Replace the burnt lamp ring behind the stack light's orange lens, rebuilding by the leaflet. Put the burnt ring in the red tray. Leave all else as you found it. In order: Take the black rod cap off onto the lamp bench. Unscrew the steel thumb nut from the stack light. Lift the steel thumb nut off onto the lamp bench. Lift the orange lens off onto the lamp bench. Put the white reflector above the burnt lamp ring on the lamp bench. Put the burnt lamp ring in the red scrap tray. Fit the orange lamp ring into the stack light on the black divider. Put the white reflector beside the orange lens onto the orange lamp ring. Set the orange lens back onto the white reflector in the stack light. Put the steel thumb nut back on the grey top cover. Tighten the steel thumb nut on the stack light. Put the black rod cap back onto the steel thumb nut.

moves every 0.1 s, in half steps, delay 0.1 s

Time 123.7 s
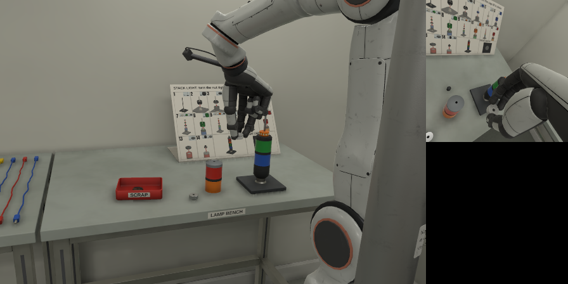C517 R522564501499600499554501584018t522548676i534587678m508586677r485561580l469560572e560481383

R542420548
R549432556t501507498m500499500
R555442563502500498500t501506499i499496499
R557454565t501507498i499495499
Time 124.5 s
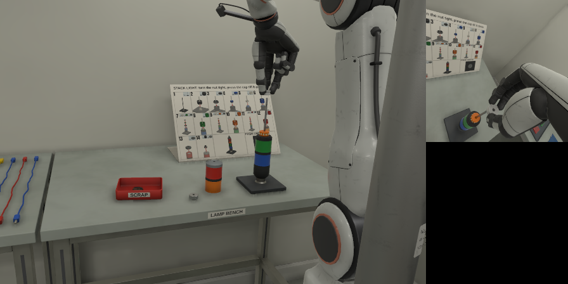C517 R542536526499600498554502584018t522548676i534588678m508587677r485561580l469560572e557483397

Rt501507498i499494498m501497499
Rt501506499i499495499m501499500
Rt501506498
R500500498t501507498
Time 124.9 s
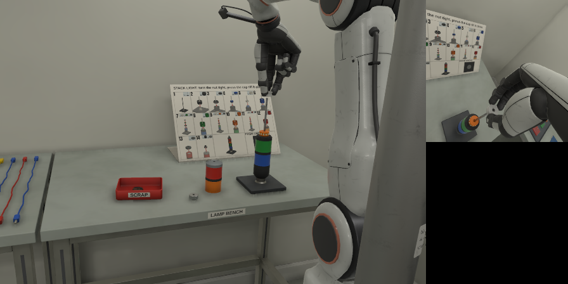C517 R544537527500600499554501584018t522547676i533587678m509586677r485561580l469560572e557483397

R500504498
R500508498
R500510498i499494498m500498499
R500508498
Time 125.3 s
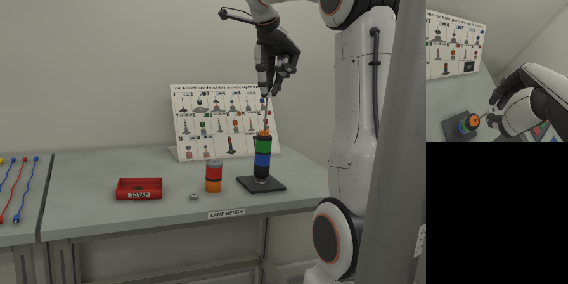C517 R543538527500600499554500584018t522548676i533588678m509587678r485561580l469560572e557483397

R500508498t501508498
R502508498
hold
hold
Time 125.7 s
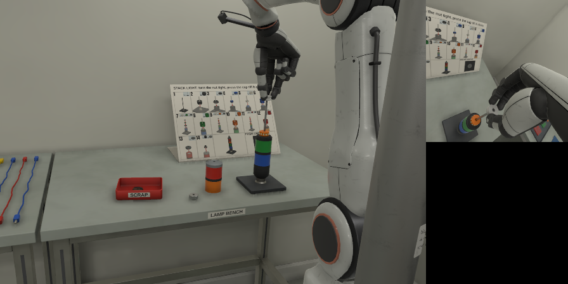C517 R543540527500600500554500584018t522547676i533587678m509586678r485561580l469560572e557483397

R500498498
hold
R500502498
R500514498
R500530498
R500546500
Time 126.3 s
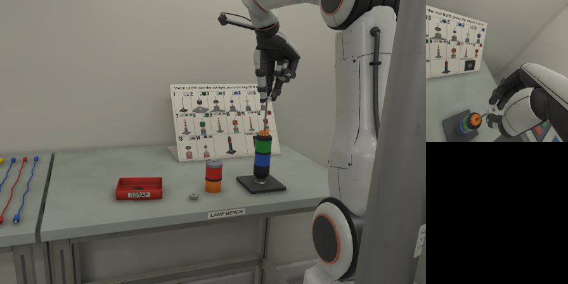C517 R543542527500600499554500584018t522547676i533587678m509586678r485561580l469560572e557483396

R502560498
R502566498
R500564498
R500552498t502510497i499494498m500498499
